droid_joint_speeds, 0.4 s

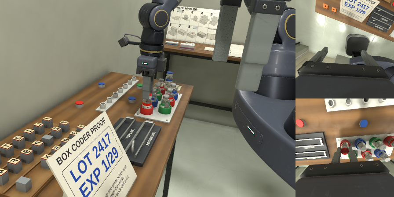R joints -20 42 -10 109 -22 36 44, 430 -123 70, -1 0 -100, -23 -97 0, 24. L joints -19 -5 -19 113 -23 74 7, 329 292 282, 0 0 -100, 0 -100 0, 110. Torso joints 530. Camera 425 597 353, 0 -92 -38, -100 -4 9

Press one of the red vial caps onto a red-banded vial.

[0.00, 0.02, -0.01, 0.00, 0.00, -0.03, 0.01, 0.83, 0.00, 0.00, 0.00, 0.00, 0.00, 0.00, 0.00, 0.00, 0.000]
